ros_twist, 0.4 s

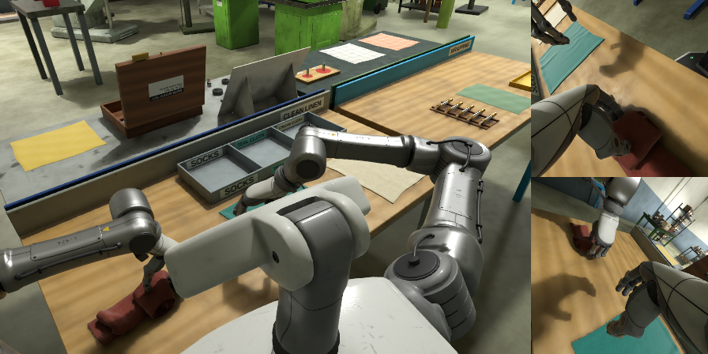R 512 -151 113, 0 0 -100, 61 79 0, 59, tips 12 13 134, 25 88 136, 7 88 135, -12 89 131. L 509 107 32, -4 39 -92, -9 91 40, 45, tips 14 -20 134, 25 -81 136, 6 -81 135, -11 -82 132. Base. Camera -125 123 755, 74 -34 -58, -43 -90 -1

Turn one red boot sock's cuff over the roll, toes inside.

right_twist: {linear: {x: 0.000, y: 0.000, z: 0.000}, angular: {x: 0.00, y: 0.00, z: 0.00}}
right_gripper: {position: 0.059}
right_thumb: {thumb_x: 0.000, thumb_y: 0.000, thumb_z: 0.000}
right_index: {index_x: 0.000, index_y: 0.000, index_z: 0.000}
right_middle: {middle_x: 0.000, middle_y: 0.000, middle_z: 0.000}
right_ring: {ring_x: 0.000, ring_y: 0.000, ring_z: 0.000}
left_twist: {linear: {x: -0.003, y: 0.018, z: -0.006}, angular: {x: -0.09, y: -0.01, z: 0.12}}
left_gripper: {position: 0.030}
left_thumb: {thumb_x: 0.001, thumb_y: -0.008, thumb_z: 0.000}
left_index: {index_x: 0.000, index_y: 0.020, index_z: 0.000}
left_middle: {middle_x: 0.000, middle_y: 0.015, middle_z: 0.000}
left_ring: {ring_x: 0.000, ring_y: 0.020, ring_z: 0.000}
cmd_vel: {linear: {x: 0.000, y: 0.000}, angular: {z: 0.000}}
